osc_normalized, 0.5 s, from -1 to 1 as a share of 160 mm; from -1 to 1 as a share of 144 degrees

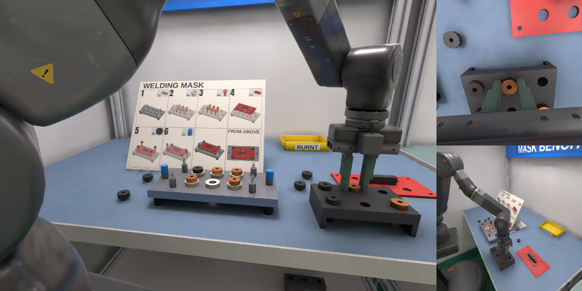R 469 -356 57, 0 0 -100, 11 -99 0, 25. Base. Camera -9 -212 265, 92 28 -28, 28 -96 -2

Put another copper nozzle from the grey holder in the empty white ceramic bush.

[-0.011, 0.061, 0.412, 0.000, 0.000, 0.000, 1.00, 0.000, 0.000, 0.000]
